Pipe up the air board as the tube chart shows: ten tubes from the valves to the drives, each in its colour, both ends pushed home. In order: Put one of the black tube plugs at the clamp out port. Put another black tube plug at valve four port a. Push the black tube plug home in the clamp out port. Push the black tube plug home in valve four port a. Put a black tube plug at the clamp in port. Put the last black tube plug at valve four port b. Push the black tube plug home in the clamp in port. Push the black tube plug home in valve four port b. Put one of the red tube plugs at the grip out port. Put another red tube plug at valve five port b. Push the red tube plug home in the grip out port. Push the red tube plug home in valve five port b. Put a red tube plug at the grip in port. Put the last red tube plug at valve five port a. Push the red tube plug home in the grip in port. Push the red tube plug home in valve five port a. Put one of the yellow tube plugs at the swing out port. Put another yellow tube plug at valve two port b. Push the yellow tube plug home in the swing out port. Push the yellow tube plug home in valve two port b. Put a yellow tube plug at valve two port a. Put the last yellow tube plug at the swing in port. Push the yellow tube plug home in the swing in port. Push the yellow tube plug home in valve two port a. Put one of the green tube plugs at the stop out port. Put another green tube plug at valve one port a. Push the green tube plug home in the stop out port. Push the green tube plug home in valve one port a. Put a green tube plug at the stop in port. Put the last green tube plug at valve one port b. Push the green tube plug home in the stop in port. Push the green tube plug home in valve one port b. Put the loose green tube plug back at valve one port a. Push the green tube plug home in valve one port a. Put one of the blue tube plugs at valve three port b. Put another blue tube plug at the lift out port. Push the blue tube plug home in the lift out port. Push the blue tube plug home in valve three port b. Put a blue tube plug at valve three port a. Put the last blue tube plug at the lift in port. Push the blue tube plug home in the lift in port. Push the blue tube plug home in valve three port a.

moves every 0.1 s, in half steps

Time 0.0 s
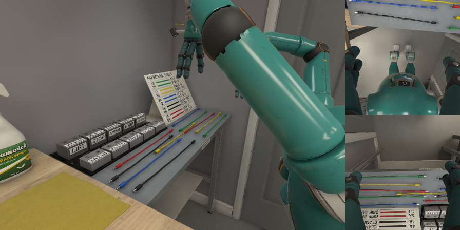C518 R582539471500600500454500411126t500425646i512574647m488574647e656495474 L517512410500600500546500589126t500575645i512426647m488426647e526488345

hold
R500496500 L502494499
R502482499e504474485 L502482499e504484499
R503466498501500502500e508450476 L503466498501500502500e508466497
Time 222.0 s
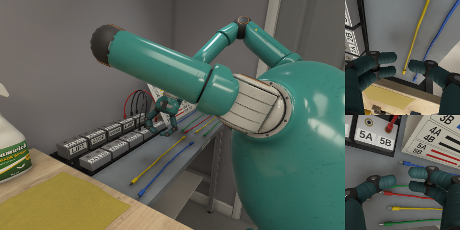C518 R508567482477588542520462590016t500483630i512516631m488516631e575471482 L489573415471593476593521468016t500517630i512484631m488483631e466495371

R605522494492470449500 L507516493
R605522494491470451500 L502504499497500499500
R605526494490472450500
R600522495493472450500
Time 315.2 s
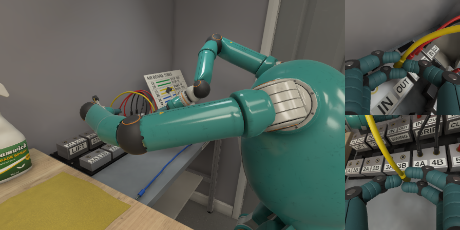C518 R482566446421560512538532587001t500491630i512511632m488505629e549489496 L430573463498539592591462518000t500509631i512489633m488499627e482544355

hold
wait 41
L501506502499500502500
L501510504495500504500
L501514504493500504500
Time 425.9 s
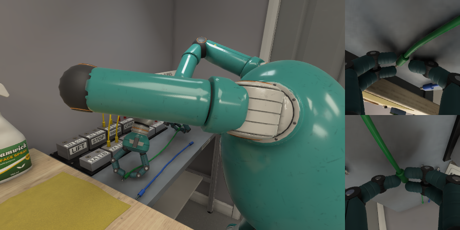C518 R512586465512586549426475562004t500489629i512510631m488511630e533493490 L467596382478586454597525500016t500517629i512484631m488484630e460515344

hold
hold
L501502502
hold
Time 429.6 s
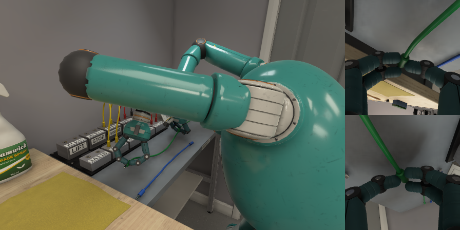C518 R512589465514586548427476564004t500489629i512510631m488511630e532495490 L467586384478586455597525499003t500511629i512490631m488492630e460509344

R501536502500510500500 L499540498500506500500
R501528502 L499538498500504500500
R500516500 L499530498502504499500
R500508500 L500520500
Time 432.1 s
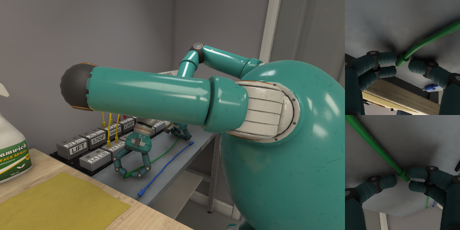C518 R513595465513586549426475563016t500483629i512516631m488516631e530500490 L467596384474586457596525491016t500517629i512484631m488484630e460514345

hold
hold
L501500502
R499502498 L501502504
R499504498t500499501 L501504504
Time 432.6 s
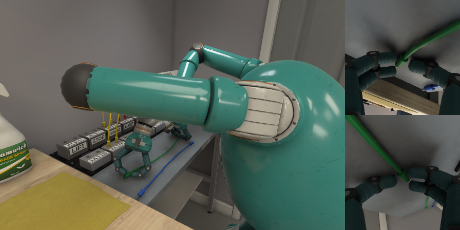C518 R513595465513586549426476563015t500484629i512516631m488516631e530500490 L467596384474586457596525491016t500517629i512484631m488484630e460514345

R500506500 L501506502
R500506500 L500506500
L500506500t500501501
Rt500497502
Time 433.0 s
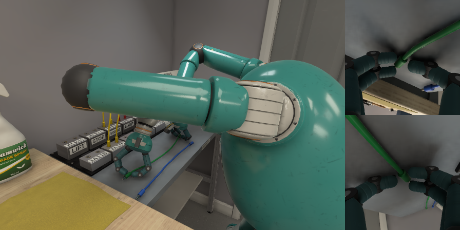C518 R513595465513587548426476563015t500484629i512516631m488516631e530500490 L468596384474586457597524491015t500516628i512484631m488484630e460514346

Rt500503501i500495500m500495500 Lt500496502i500505500m500504501
Rt500504501 Lt500496501m500505500
Rt500504501i500495500m500500499 Lt500496501i500505500m500500501
Rt500504500i500494500m500501500 Lt500496500i500506499
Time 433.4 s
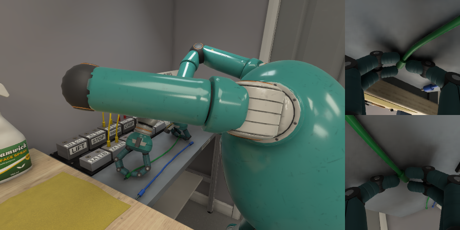C518 R513595465513587548426476563008t500488630i512512631m488515630e530500490 L468596384474587457597524491008t500513629i512488631m488486631e460515346

Rt500499500i500495500 Lt500502501m500498500
Rt500501498i500497498m500497499 Lt500499499i500502499m500503499
Rt500502498i500497498 Lt500493495i500507496m500509496
R500506500t500504497i500497498m500496498 Lt500487491i500511494m500513493
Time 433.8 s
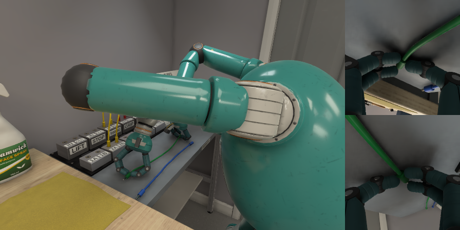C518 R513596465513587549426476563008t500488629i512511630m488514630e530500490 L468596384474587457597525491007t500512629i512490630m488487630e460515346

Rt500504498 Lt500485490i500512493m500514493
Rt500505498i500496498m500496499 Lt500485490i500513493
Lt500484489
Lm500511495
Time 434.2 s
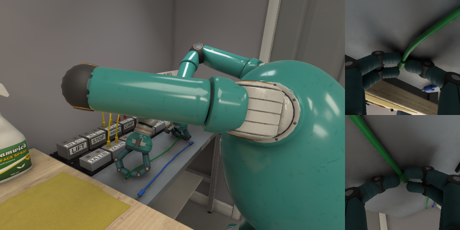C518 R513596465513586549426476563007t500488629i512511630m488513629e530500490 L468596384474586457596525491005t500512629i512490630m488489629e460515346

Rt500506497i500494498m500496499
hold
Rt500507496i500493497m500495499
hold
Rt500508495i500492496m500495498 L499504498
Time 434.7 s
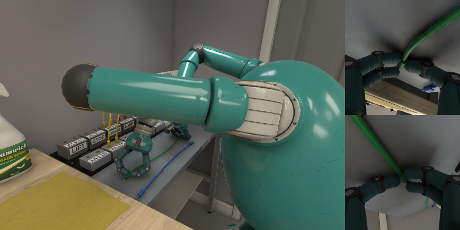C518 R513596465513586549426475563006t500488629i512510630m488512629e530500490 L468596384474586457596525491005t500512629i512490630m488489629e460515346

R500500500 L500498500
R500492500t500509495i500491496 L500492500
R498478499t500510494i500490495m500496500 L501478502i500515492m500507499
R497464497t500510494i500488494 L503464503t500490494i500513494m500502501
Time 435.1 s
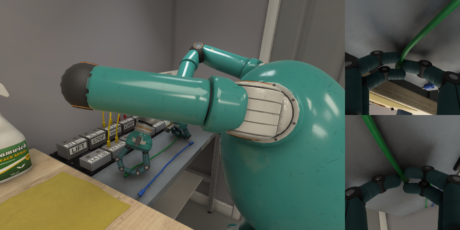C518 R513593465513586549426475563003t500490629i512511631m488507627e530498490 L468594384474586457596525491000t500509628i512489631m488498625e460513345

R498458494t500511493i500487493 L503458503t500493496i500511496m500498502
R500460494t500512493i500486492m500499501e508470493 L503460503t500492495i500512495m500500501
R499470496i500485492m500499501 L501468504t500490493i500514493m500501500
R498478499 L501478502t500488492i500515493m500503499
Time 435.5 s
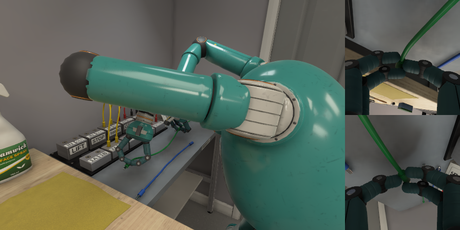C518 R512585464512586549426475563001t500491630i512512632m488506628e533492489 L468586385474586457596525491000t500509630i512489632m488498627e460508345

R499490498
Rt500511491i500484490 L501498502
Lt500491494i500513494m500500501
L500500500t500492494i500512494
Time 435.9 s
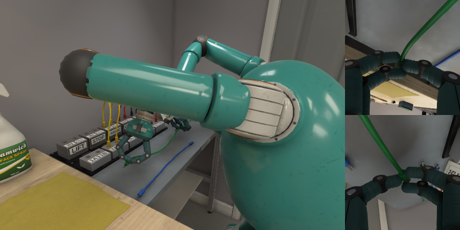C518 R512584463513586549426475563001t500491630i512512632m488505628e533492489 L468584386474586457596525491000t500509630i512489632m488498627e461508345

hold
Rm500501501 Lt500490493i500514493m500501500
Lt500488492i500515492m500502499
Lt500487491i500516492m500503499
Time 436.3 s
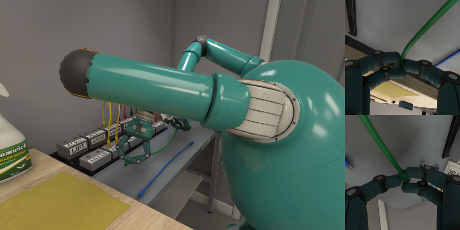C518 R512584463513586549426475563001t500491630i512512632m488506628e533492489 L468584385474586457596525491000t500509630i512489632m488499627e461508345

hold
Ri500483489m500502502 Lt500489492i500515492m500501499
Lt500491494i500513494m500499500
hold
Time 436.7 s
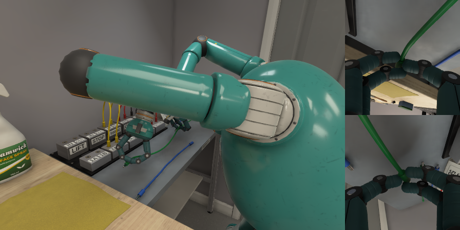C518 R512584463513586549426475563001t500491630i512512632m488506628e533492489 L468584385474586457596525491000t500509630i512489633m488499627e461508345

hold
Lm500501500
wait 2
Ri500483488m500503503
Lt500489492i500514493m500502499
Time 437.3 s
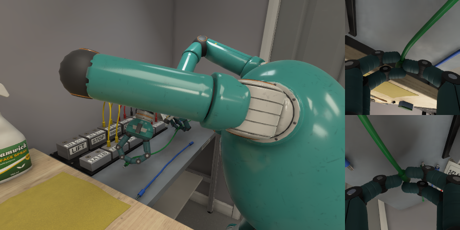C518 R512584463513586549426475563001t500491630i512512632m488506628e533492489 L468584385474586457596525491000t500509631i512489633m488498628e461508345

Lt500488491i500515492m500503498
hold
Lt500491494i500513494m500500501
Lm500499500
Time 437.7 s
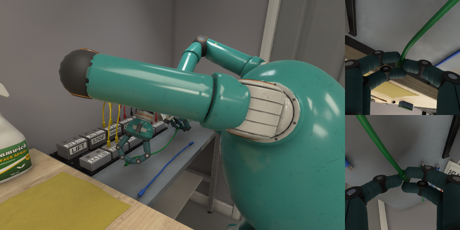C518 R512584463513586549426475563001t500491630i512512632m488506629e533492489 L468584385474586457596525491000t500509631i512489633m488499628e461508345

hold
Lt500489492i500514493m500502499
Ri500482487m500504504 Lt500491494i500513494m500501500
hold
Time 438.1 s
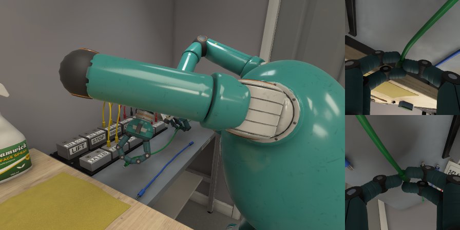C518 R512584463513586549426475563001t500491630i512512632m488506629e533492489 L468584385474586457596525491000t500509631i512489633m488499628e461508345

hold
Lt500490493
hold
hold
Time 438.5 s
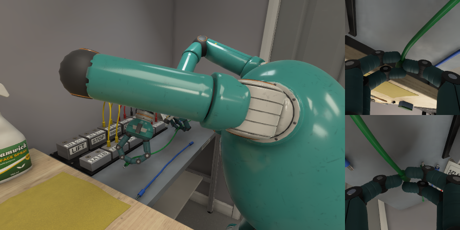C518 R512584463513586549426475563001t500491630i512512632m488506629e533492489 L468584385474586457596525491000t500509631i512489633m488499628e461508345

hold
hold
hold
hold
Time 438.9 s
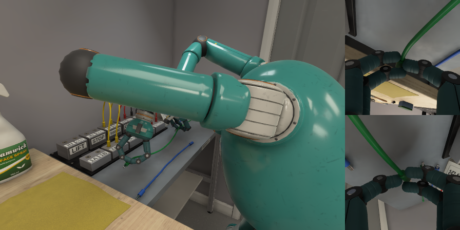C518 R512584463513586549426475563001t500491630i512511632m488506629e533492489 L468584385474586457596525491000t500509631i512489633m488499628e461508345

hold
hold
hold
hold
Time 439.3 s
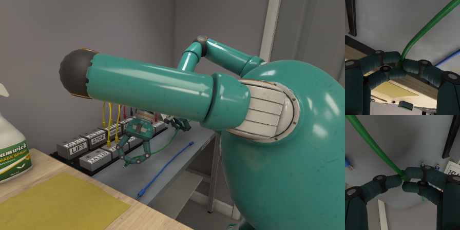C518 R512584463513586549426475563001t500491630i512511631m488506630e533492489 L468585385474586457596525491000t500509631i512489633m488499628e461508345

hold
hold
hold
hold
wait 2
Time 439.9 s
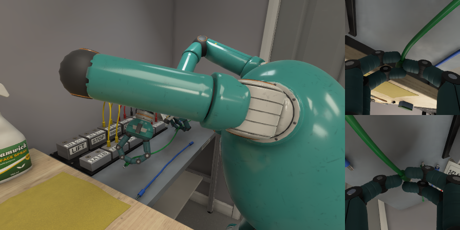C518 R512584463513586549426475563001t500491630i512511631m488506630e533492489 L468585385474586457596525491000t500509631i512489633m488499628e461508345

hold
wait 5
Ri500482487m500504504
hold
hold
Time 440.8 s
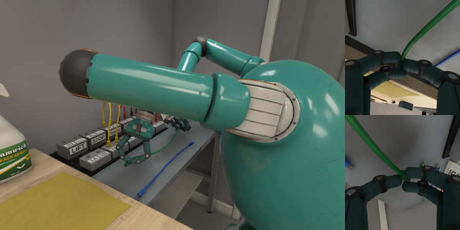C518 R512584463513586549426475563001t500491630i512511631m488506630e533492489 L468585385474586457596525491000t500509631i512489633m488499628e461508345

hold
hold
hold
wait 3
R498498499499502502500 L495488504506500498500
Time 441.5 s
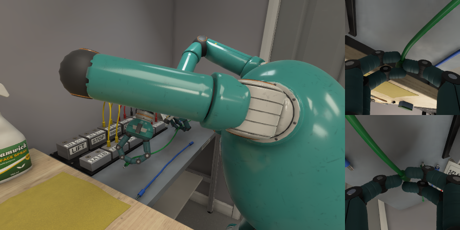C518 R512584463513587549426475563001t500491630i512511632m488506630e533492489 L468584385474587457596525491000t500509631i512489633m488499628e461508345

R492496494496506507500 L489474505513498496500
R488494489493510512500 L480452510526496495500
R483492484490512515500 L471434515537494491500e513460421
R477488480487516518500 L464416519547490489500e520458405
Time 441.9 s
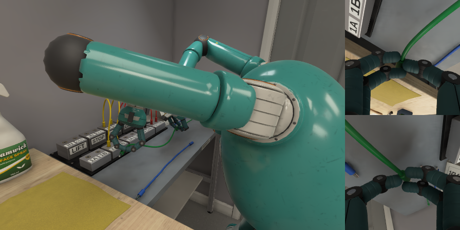C518 R509582461508590542434473570001t500491630i512511632m488506630e534491491 L463573389480595476598521500000t500509631i512489633m488499628e462502333

R474488476484520523500 L460406520552490487500e527468399
R474488474483522526500 L456402521555490488500e530480402
R476488474482522524500 L456402521557490488500e532486416
R476490476484522523500 L456404521556490486500e530492425
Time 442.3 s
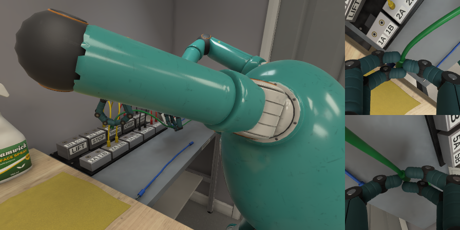C518 R503580455497595531452472583001t500491630i512512632m488506630e537490493 L454552394489598516599509514000t500509631i512489633m488499628e468497313

R474488474484520525500 L455404524557488488500
R474488474484520523500 L451418527555488488500
R474490476482522524500 L444432531554490486500t500489492i500514492m500502499
R474488476483522526500 L432450539556490486500t500487490i500516491m500503498
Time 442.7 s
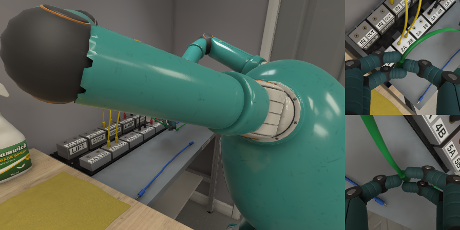C518 R498578450485596522469474591001t500491630i512512632m488506630e539489495 L445536400495587549597494522000t500509631i512489633m488499627e473498302

R474488474484522525500 L422468546557490488500t500485489i500517490m500504498
R474490474484520523500t500512490i500481485m500505504 L415482550557490488500t500484488i500518489m500505497
R476490474484520523500t500513489i500480484m500504504e502498499 L413494552555488488500t500482486i500519488m500506496e481540514
R476490476482522524500t500515488i500479483m500502503e499498498 L422510546547490490500t500482485i500520487e480548518
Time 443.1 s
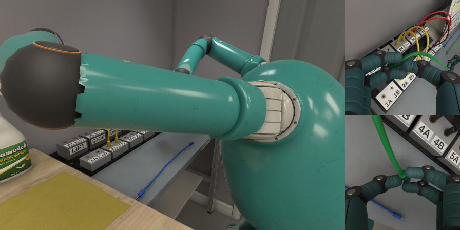C518 R491575443469594514491483598001t500491630i512512632m488506630e540489496 L425531413496557582594474523000t500507630i512492632m488500627e470505303

R476490474483522526500t500516486i500478481m500501502 L438524537538492493500t500484487i500518489
R476492474484520525500 L459546524526494495500t500485488i500517490m500505497
R476488474484520525500 L477554515516496497500
R476490474482520524500i500478482 L490570507508498498500t500484487m500506496
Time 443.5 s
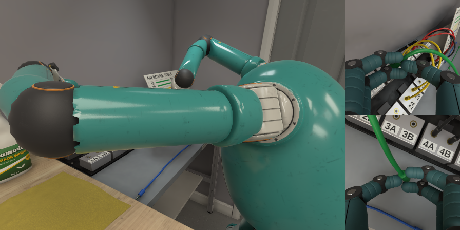C518 R485572438454588509509495599001t500491630i512512632m488506630e538490495 L417541417495543590592467521000t500506630i512492632m488500627e467517306

R475490472482520524500t500513489i500480484m500505504 L497576503t500486489m500505497
R473490472484522525500t500511490i500481484 L501580502t500489492i500513493m500503499
R474490474484522525500e480514483 L502578501t500492494i500511494m500501500
R475490472483520526500 L501572504
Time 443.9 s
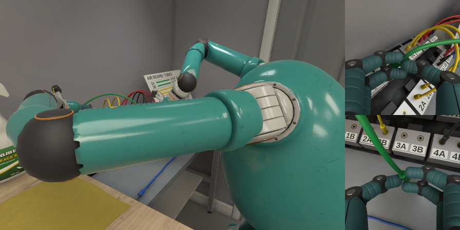C518 R479570432439579508525510596001t500491629i512512631m488506630e535494493 L417557418495543590592467521000t500506630i512492632m488500628e466526307

R475488472483520526500 L499564511
R475492472484522523500 L499556525
R474490474484522523500 L499538540
R477490478486518523500 L499522552e484508544
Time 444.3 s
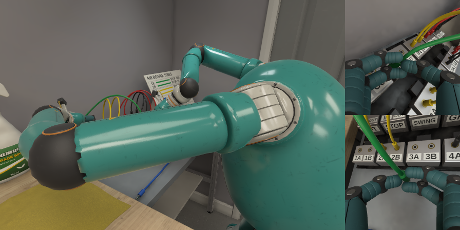C518 R473568427428568509536526589001t500491629i512512631m488506630e530500489 L417568424495543590592467521000t500506630i512492632m488499628e465533312

R480492481489516520500e479514477 L498512563
R485494486491512513500 L497506568
R491496490494506508500 L496506566
L496506559
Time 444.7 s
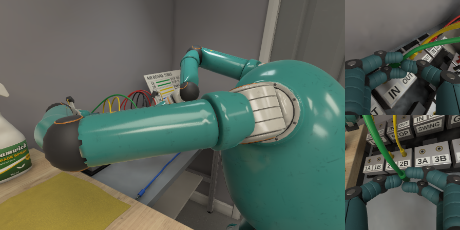C518 R470566424423563511540534585001t500491629i512512631m488506630e526502485 L416569437495543590592467521000t500506630i512492632m488499628e462534324

L498506551
R500500500 L498502536
L498502521
L499500511
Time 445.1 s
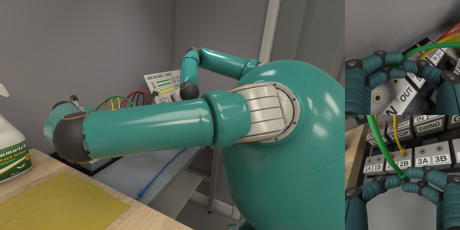C518 R470566424423562511540535585001t500491629i512512631m488506630e526502485 L415570445495543590592467521000t500506630i512492632m488499628e461535332

hold
hold
hold
L502500491
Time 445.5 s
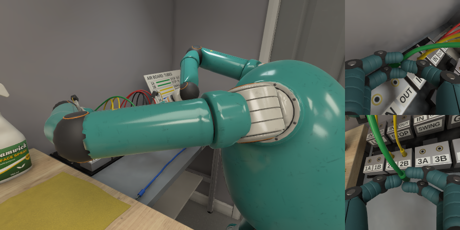C518 R470566424423562511540535585001t500491629i512512631m488506630e526502485 L415570445495543590592467521000t500506630i512493632m488499628e461535332

L501498481
L501496466
L502496456
R503500503501500498500 L502496443
